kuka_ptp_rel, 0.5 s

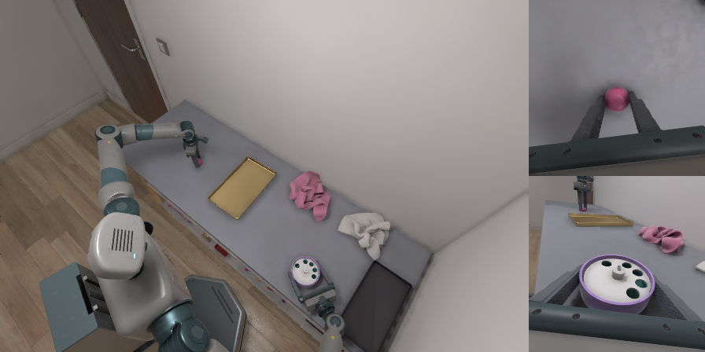R joints 35 62 -60 98 -35 40 -94, 565 -220 27, 25 92 -31, 96 -26 0, 123. L joints 70 83 -86 99 -95 75 -19, 473 598 15, 0 0 -100, -58 -82 0, 47. Torso joints 678. Base. Camera 234 -412 1283, 32 46 -83, 81 -58 -1

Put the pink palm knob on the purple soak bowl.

R: GRIP(112.0)
L: PTP_REL {A1 3.33, A2 1.24, A3 3.35, A4 3.15, A5 1.34, A6 6.38, A7 2.74}
L: GRIP(36.2)
